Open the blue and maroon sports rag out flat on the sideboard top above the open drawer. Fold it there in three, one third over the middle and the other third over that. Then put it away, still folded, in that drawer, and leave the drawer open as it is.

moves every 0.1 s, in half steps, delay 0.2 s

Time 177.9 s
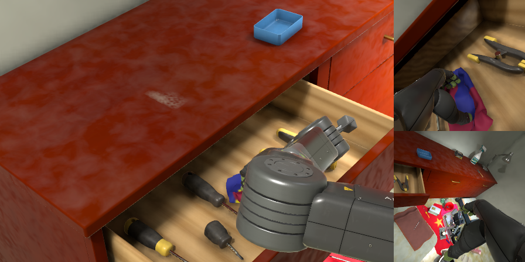C539 R635615448502600499494501600096t515488623i521606624m504606625r487607622l472604602e709596441 L524715476503600503570500428076t515498625i521408625m504408625r487408621l473408608e518634388

hold
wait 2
L502474497
L504448495
L505426494502502501500
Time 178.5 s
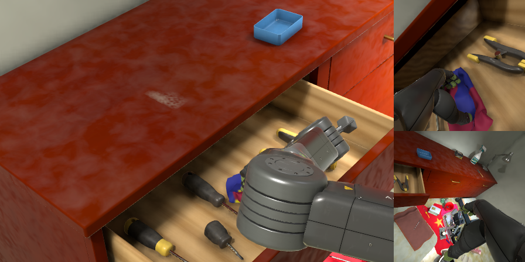C539 R635615448502600499494501600096t515488623i521606624m504606625r487607622l472604602e709596441 L524714476503600503570500428076t515498625i521408625m504408625r487408621l473408608e518634388

L506420492
L507412490
L509406489
L511400486
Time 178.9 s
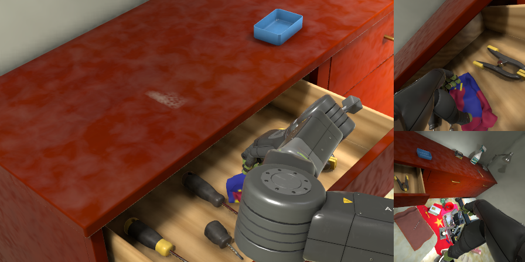C539 R635615448502600499494501600096t515488623i521606624m504606625r487607622l472604602e709596441 L525698475503600504569501428076t515498625i521408625m504408625r487408621l473408608e517633381

L509398484
L506396482
L503402477
L497404468
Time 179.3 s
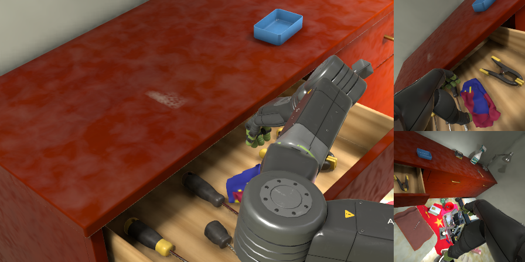C539 R635615448502600499494501600096t515488623i521606624m504606625r487607622l472604602e709596441 L527681472503600504569501428076t515498625i521408625m504408625r487408621l473408608e516633378

L490406460
L485408453
L483408449
L482410448
